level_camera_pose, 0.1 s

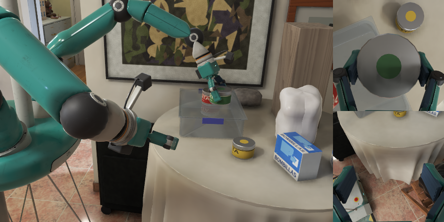R -21 314 625, 43 51 74, 84 7 -54, 96. L 211 390 1112, 46 85 -25, -47 -1 -88, 76. Camera 573, 1 38 93, 100 -2 0
R495578406543551574584507446096 L553598528546585475453499412076

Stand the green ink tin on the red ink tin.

L552594542548585479459500409067
